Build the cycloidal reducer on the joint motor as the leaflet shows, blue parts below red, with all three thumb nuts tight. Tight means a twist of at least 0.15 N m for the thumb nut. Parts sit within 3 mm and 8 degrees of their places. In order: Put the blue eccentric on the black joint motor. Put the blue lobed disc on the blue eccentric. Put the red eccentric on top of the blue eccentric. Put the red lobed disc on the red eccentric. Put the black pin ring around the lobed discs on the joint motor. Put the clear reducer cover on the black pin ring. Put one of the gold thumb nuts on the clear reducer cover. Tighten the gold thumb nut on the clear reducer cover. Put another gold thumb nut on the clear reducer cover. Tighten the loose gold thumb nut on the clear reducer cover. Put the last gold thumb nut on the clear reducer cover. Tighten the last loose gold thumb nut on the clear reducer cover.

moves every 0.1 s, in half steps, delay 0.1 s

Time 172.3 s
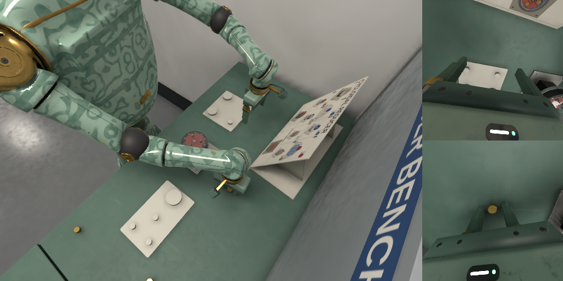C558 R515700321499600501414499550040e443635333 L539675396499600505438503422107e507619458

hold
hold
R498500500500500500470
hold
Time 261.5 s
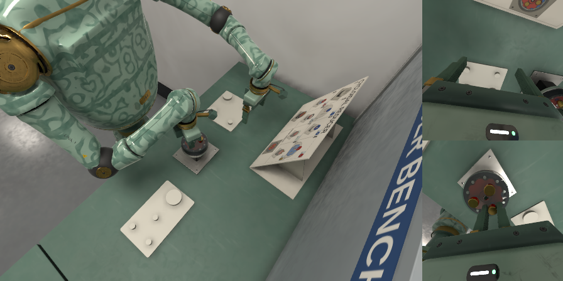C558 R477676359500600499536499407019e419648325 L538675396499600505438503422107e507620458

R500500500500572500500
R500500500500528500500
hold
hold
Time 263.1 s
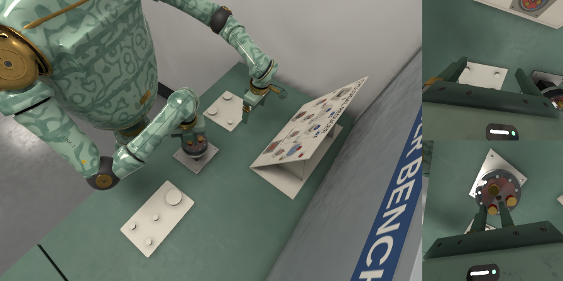C558 R476676357501600500597499522028e424642315 L538675396499600505438503422107e507620458

R500500500500388500500e500500502
R500498500500386500500e500500500
R498498500500386500500e500502502
R498500500500388500500e500502500
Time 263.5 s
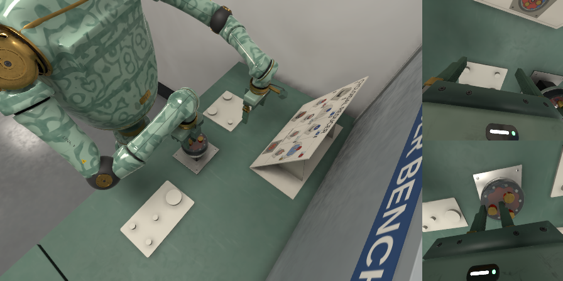C558 R478676356500600500549499587028e424642315 L539675396499600505438503422107e507620458

R500500502500386500500e500498498
R500498500500386500500e500498498
R500498500500386500500e498500500
R500500500500386500500e500500500
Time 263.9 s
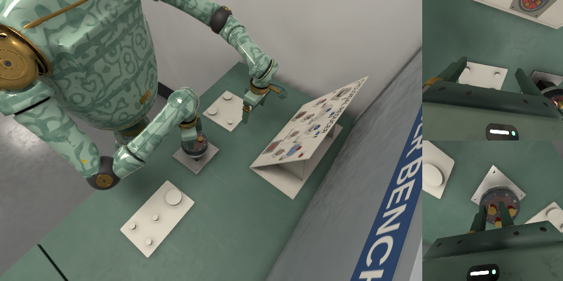C558 R479676356500600500470500595028e424642314 L539675396499600505438503422107e507620458

R500500500500386500500e498502500
R498500500500386500500e498500498
R498498500502386500500e500500498
R500498500500388500500e500500500
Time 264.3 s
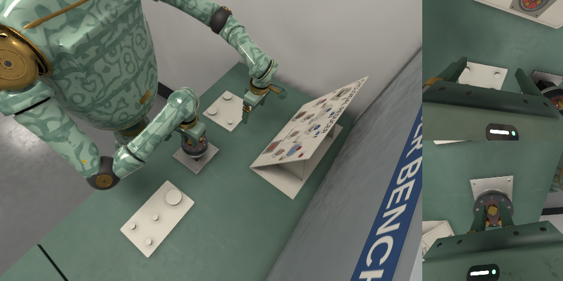C558 R480676357499600500405499532028e424642314 L539675396499600505438503422107e507620458

R500498500500386500500e500500500
R500498500500402500484e500500500
R500500500500482500500
R500500500500566500500
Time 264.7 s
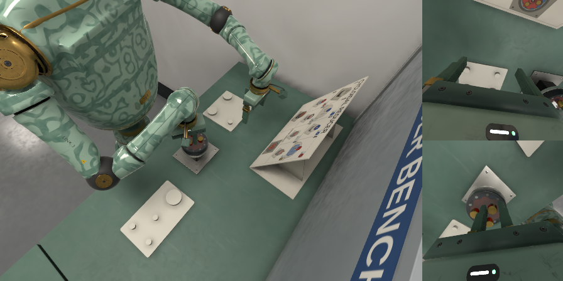C558 R480676359499600500406499465019e424642314 L539675396499600505438503421107e507620458

R500500500500612500500
R500500500500622500500
R500500500500624500490
R500502500500622498500
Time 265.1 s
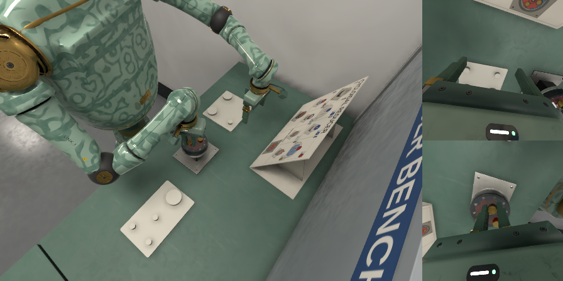C558 R480676357499600500404499527019e422646320 L539675396499600505438503421107e507620458

R500502500500622498500e489510521
R498502500500622498500e494504508
R498502500500620500500e498502500
R498500500500620500500e498502500
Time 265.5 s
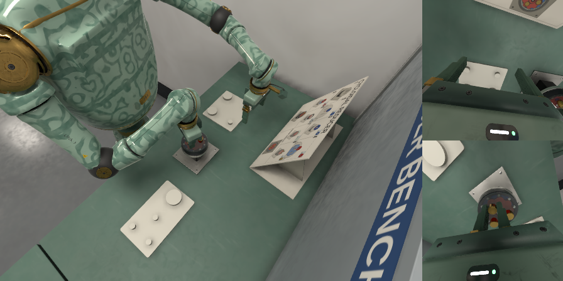C558 R479676356500600501460499592019e420648325 L538675396499600505438503422107e507620458

R498502500500622500500e498500500
R498502500500622500500e498500502
R498502500500620500500e500500502
R498500502500620500500e500502502
